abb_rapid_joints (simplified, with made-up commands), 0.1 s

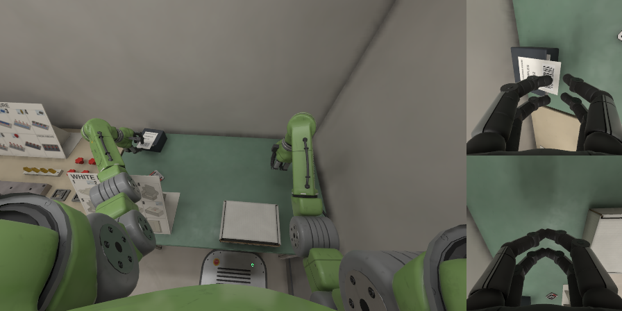R joints -3 -17 70 61 63 -145 -117, 497 -155 1045, 6 9 -99, -100 2 -6, 0, tips 18 -3 146, 18 7 146, -18 6 146, -18 -3 146. L joints 40 24 33 37 47 -87 -23, 621 528 984, 50 -5 -87, -86 9 -50, 17, tips 18 37 147, 18 4 138, -18 4 138, -18 38 147. Torso joints 845. Base. Head 4 56. Camera 105 7 1680, 55 4 -83, 7 -100 0
T_ROB_R: MoveAbsJ [-2.8,-16.6,70.4,61.1,62.6,-144.6,-116.6], v10, fine, tool0;
T_ROB_R: g_MoveTo 0.0;
T_ROB_R: Set_thumb [18.5,-2.6,145.6];
T_ROB_R: Set_index [18.4,6.7,146.1];
T_ROB_R: Set_middle [-18.4,6.1,145.7];
T_ROB_R: Set_ring [-18.4,-3.2,146.1];
T_ROB_L: MoveAbsJ [39.5,24.3,33.1,36.8,47.1,-87.0,-22.5], v10, fine, tool0;
T_ROB_L: g_MoveTo 17.4;
T_ROB_L: Set_thumb [18.1,37.5,147.1];
T_ROB_L: Set_index [18.4,4.1,137.6];
T_ROB_L: Set_middle [-18.4,3.7,137.8];
T_ROB_L: Set_ring [-18.4,37.8,147.0];
Set_torso [845.2];
Set_base [0.0,0.0,0.0];
Set_head [4.0,56.1];

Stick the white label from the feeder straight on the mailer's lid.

T_ROB_R: MoveAbsJ [-2.8,-16.6,70.3,61.1,62.6,-144.6,-116.6], v10, fine, tool0;
T_ROB_R: Set_thumb [18.5,21.7,129.6];
T_ROB_R: Set_index [18.4,-28.7,121.5];
T_ROB_R: Set_middle [-18.4,-28.1,121.4];
T_ROB_R: Set_ring [-18.4,32.3,119.8];
T_ROB_L: MoveAbsJ [39.2,25.6,31.6,35.7,46.4,-86.0,-22.9], v60, fine, tool0;
T_ROB_L: g_MoveTo 17.1;
T_ROB_L: Set_thumb [18.1,36.9,146.9];
T_ROB_L: Set_index [18.4,4.1,137.9];
T_ROB_L: Set_middle [-18.4,3.8,137.9];
T_ROB_L: Set_ring [-18.4,38.1,147.1];
Set_base [0.1,0.0,0.0];
Set_head [3.9,56.1];
